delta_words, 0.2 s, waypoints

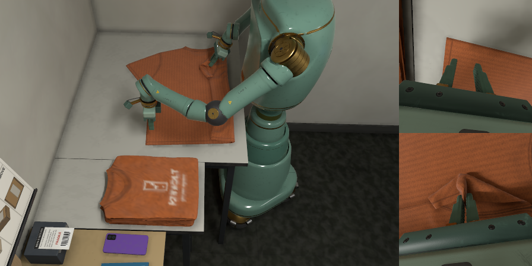R 82 1212 1520, -46 89 -3, -5 0 100, 6. L -179 1175 1068, 0 100 1, -5 -1 100, 34. Base. Camera 1255, 1 76 65, 100 -2 0

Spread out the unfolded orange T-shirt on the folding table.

R left 4 up 8 tipright 4 open 1 B500500500
